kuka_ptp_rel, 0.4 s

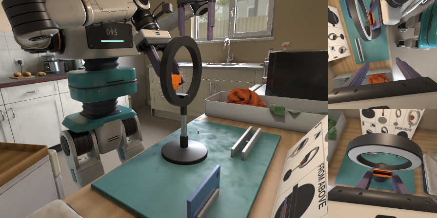R joints 94 17 -80 113 -113 97 -96, 466 1 1061, 50 7 -87, 14 -99 0, 59. L joints 125 40 -92 97 120 -107 -21, 410 184 1194, 0 0 -100, -99 -15 0, 100. Torso joints 389. Base. Camera 874 -452 1161, -68 67 -29, 71 70 -4

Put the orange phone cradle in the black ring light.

R: PTP_REL {A1 -0.46, A2 0.21, A3 -0.44, A4 0.41, A5 -0.56, A6 -0.31, A7 0.28}
R: GRIP(49.4)
